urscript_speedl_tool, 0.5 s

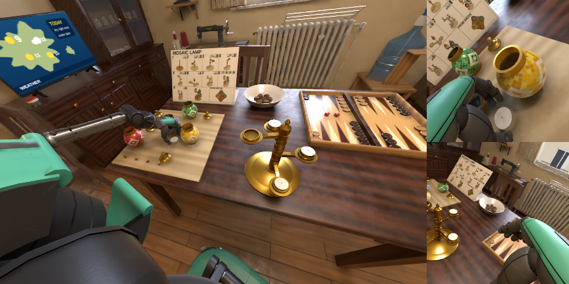R 434 129 133, -36 92 13, -12 -19 98, 96, tips 15 -12 123, 21 106 124, 4 106 125, -13 107 122, -28 104 102. L -234 438 471, 0 100 0, -49 0 -87, 49, tips 15 -15 124, 24 -79 125, 6 -79 125, -10 -40 66, -22 -39 59. Base. Head 35 37. Camera 476, -8 72 69, 99 11 0

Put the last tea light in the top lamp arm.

speedl(in_tool([0.000, 0.000, 0.000, 0.00, 0.00, 0.00]), a=5) # right
rq_move(0) # right
set_thumb([0.000, 0.000, 0.000]) # right
set_index([0.000, 0.000, 0.000]) # right
set_middle([0.000, 0.000, 0.000]) # right
set_ring([0.000, 0.000, 0.000]) # right
set_little([0.000, 0.000, 0.000]) # right
speedl(in_tool([0.000, 0.000, 0.008, 0.00, 0.00, 0.00]), a=5) # left
rq_move(149) # left
set_thumb([0.000, -0.011, 0.000]) # left
set_index([0.000, 0.009, 0.000]) # left
set_middle([-0.001, 0.011, 0.000]) # left
set_ring([0.000, 0.000, 0.000]) # left
set_little([0.000, 0.000, 0.000]) # left
set_base([0.000, 0.000, 0.000])
set_head([0.00, 0.00])
